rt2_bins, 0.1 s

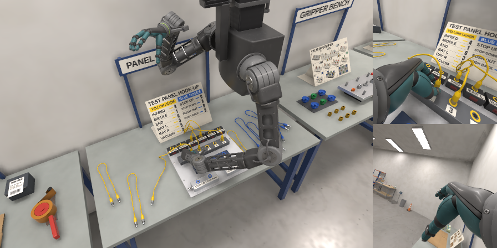R 440 58 737, 47 60 -65, 63 28 72, 96, tips 15 -12 123, 21 106 124, 4 106 125, -13 107 122. L 305 33 65, -37 -64 -67, -82 57 -9, 1, tips 16 -35 124, 16 -57 126, 7 -45 63, -10 -43 55. Base. Camera 481 895 1109, -14 -72 -68, -96 27 -9

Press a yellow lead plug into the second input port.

0 128 128 128 128 128 128 0 128 128 128 128 128 128 128 128 128 128 128 128 127 128 125 128 128 128 255 128 128 128 128 128 128 128 128 128 128 128 128 128 128 128
